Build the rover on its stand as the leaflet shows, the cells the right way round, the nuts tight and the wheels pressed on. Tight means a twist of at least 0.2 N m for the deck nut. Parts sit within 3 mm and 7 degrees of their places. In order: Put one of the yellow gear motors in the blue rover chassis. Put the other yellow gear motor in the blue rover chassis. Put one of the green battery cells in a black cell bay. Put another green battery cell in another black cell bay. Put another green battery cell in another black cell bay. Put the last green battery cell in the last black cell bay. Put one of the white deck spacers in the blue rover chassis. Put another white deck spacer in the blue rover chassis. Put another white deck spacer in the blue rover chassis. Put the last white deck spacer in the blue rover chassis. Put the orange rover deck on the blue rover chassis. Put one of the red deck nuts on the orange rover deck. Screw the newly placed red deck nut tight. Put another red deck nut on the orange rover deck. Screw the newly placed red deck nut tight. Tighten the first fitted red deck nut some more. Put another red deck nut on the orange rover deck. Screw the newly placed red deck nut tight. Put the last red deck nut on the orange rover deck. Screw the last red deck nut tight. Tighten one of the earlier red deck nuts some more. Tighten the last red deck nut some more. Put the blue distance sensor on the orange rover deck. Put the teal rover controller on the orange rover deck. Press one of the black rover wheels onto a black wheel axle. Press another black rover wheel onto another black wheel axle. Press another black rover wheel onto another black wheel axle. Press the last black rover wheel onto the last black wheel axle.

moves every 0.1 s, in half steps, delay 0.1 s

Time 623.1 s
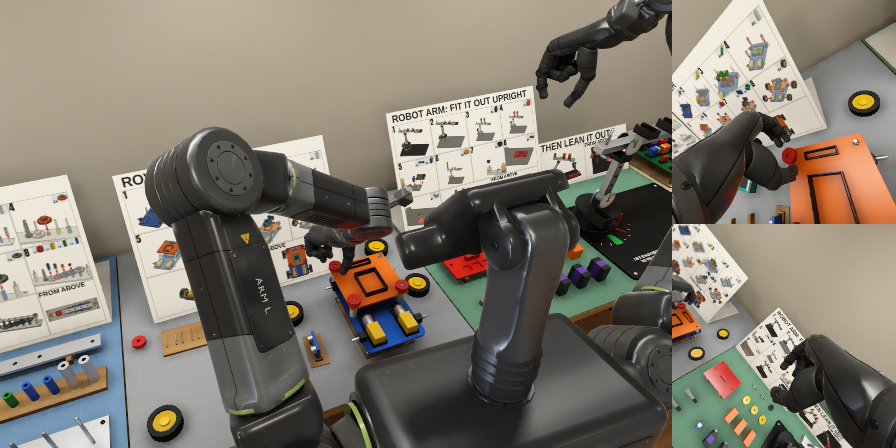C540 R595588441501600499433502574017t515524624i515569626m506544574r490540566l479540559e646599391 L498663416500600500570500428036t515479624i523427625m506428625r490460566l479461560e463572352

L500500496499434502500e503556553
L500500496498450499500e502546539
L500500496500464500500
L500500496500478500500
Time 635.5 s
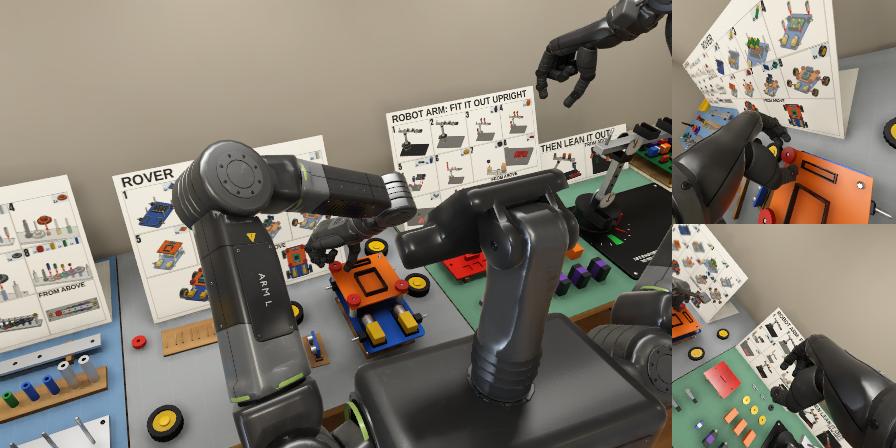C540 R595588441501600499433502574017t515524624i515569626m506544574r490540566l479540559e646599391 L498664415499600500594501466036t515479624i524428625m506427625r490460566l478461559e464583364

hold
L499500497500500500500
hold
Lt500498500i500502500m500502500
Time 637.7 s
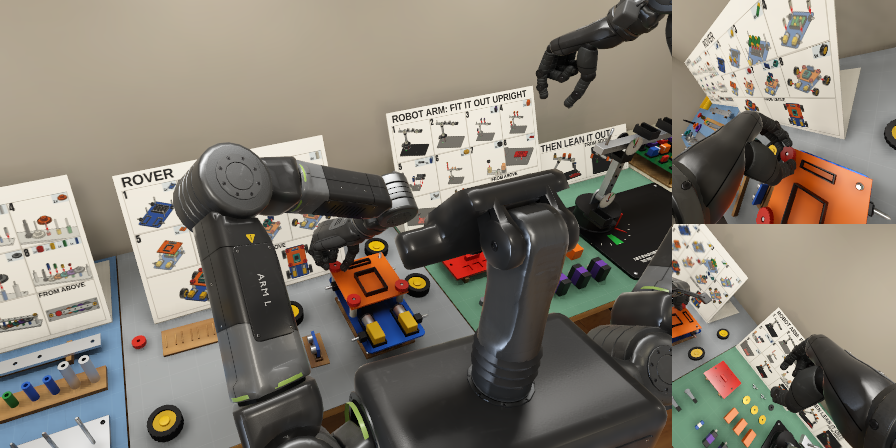C540 R595588441501600499433502574017t515524624i515569626m506544574r490540566l479540559e646599391 L498664415499600499593501463018t515471624i524438625m506437625r490460561l479460555e464584364

L501498498501558498500t499492498r500499497l500500498
L500500500501570498500
L500500500501578498500r500499498l500499498
L498500499500580500500e435512464
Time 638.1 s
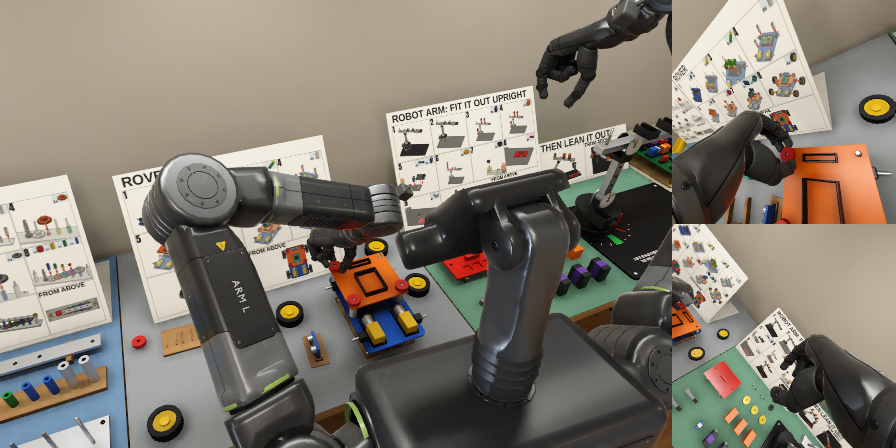C540 R595588441501600499433502574017t515524624i515569626m506544574r490540566l479540559e646599391 L498664415500600500571500430018t515471624i524438625m506438625r490459558l479460553e454586361

L498498499500580500500
L500498500500582500500t500491498r500499499l500499499
L500500500501582498500t500490497m500505498e432530459
L498500499501582498500t500488497
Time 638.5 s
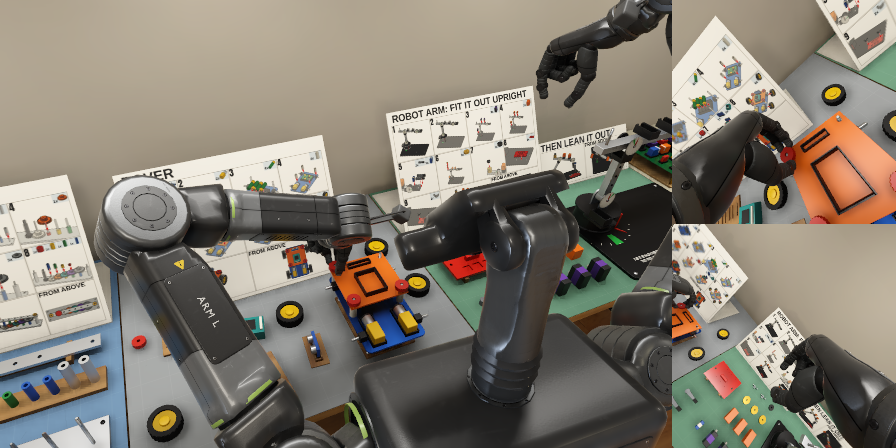C540 R595588441501600499433502574017t515524624i515569626m506544574r490540566l479540559e646599391 L498664416499600499524500403018t515471624i524439625m506438625r490459557l478458552e441590354

L498500499501580498500r499499499
L501498498501580498500i499503499e451536470
L499500497501580498500
L499498497501580498500
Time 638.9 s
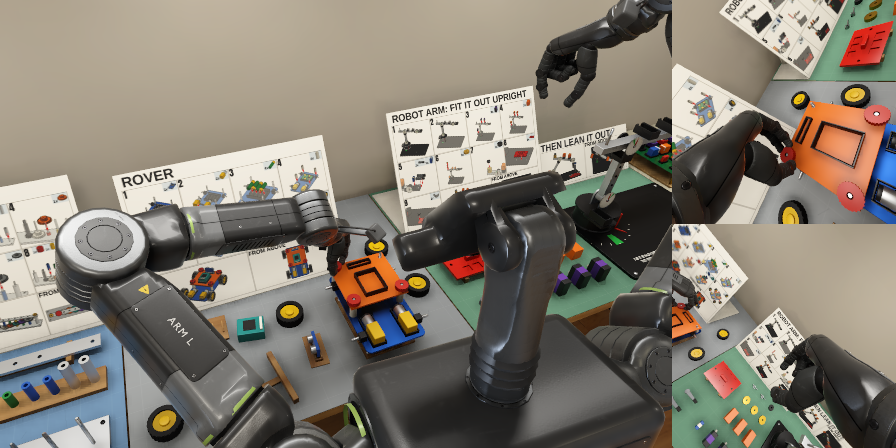C540 R595588441501600499433502574017t515524624i515569626m506544574r490540566l479540559e646599391 L499664416499600500470500405018t515471624i524439625m506439625r490458556l478458551e430596347

L499500497501580498500
L500500500501582498500
L500500500498582499500
L500498500498582499500e501558530
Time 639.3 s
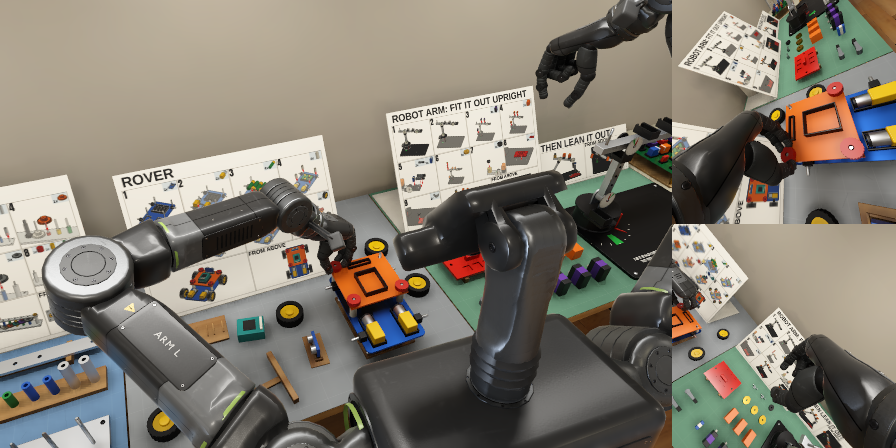C540 R595588441501600499433502574017t515524624i515569626m506544574r490540566l479540559e646599391 L499664415500600501425500434017t516471624i524439625m506439625r490458556l478458551e424606346

L501498498498582499500
L501498498499580497500
L501498498499582497500e532536551
L501498498498582499500t497488497i499505499m501504499
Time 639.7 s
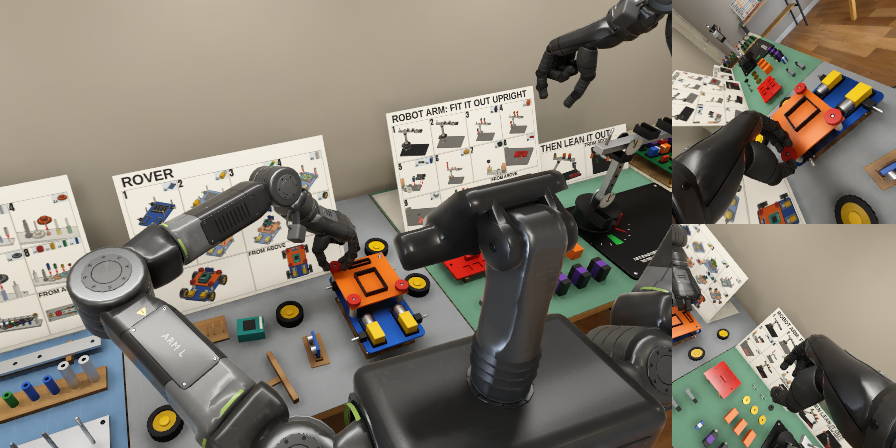C540 R595588441501600499433502574017t515524624i515569626m506544574r490540566l479540559e646599391 L499664415500600500402500483017t516471624i524438625m506439625r490458556l478458551e425617352

L503498499498582499500
L503498499498582499500e557514558
L503498497498584499500
L503498497499582502500
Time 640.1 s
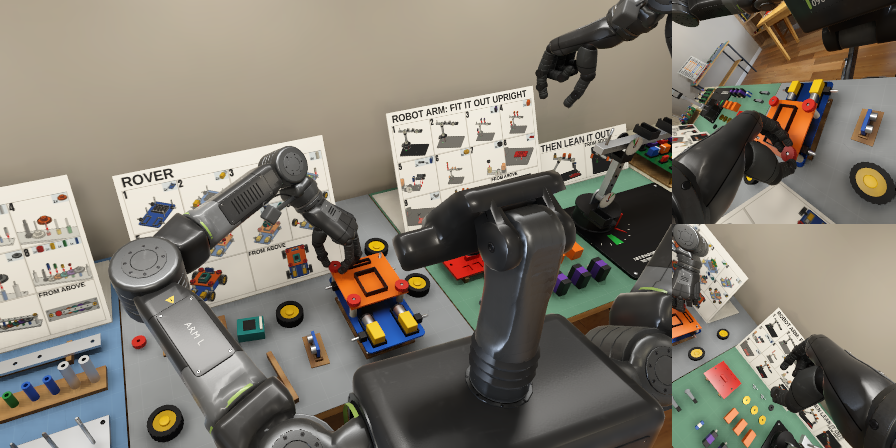C540 R595588441501600499433502574017t515524624i515569626m506544574r490540566l479540559e646599391 L499664415501600500407501536017t516470624i524438625m507438625r490458556l478458551e434621362

L503498497499582502500e569496548
L503498497499582502500
L501498496498582499500e568490539
L501500496498582499500
